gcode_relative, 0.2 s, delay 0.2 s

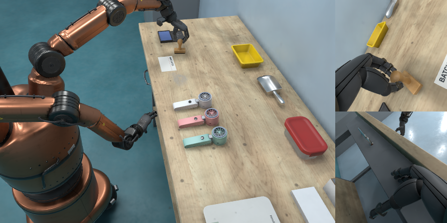R 347 391 17, 0 63 -77, -1 77 63, 81, tips 13 -10 103, 18 89 104, 3 90 105, -11 89 102. L 245 795 226, 0 0 -100, -91 -41 0, 23, tips 13 -22 104, 18 -58 105, 4 -56 105, -11 -51 102. Camera 905 -287 989, -39 58 -72, 82 57 1

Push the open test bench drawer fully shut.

T1 G91 G1 X7.1 Y8.3 Z0.1
T2 G91 G1 X-0.1 Y0.0 Z0.0 A0.0 B0.0 C0.0 S7.8
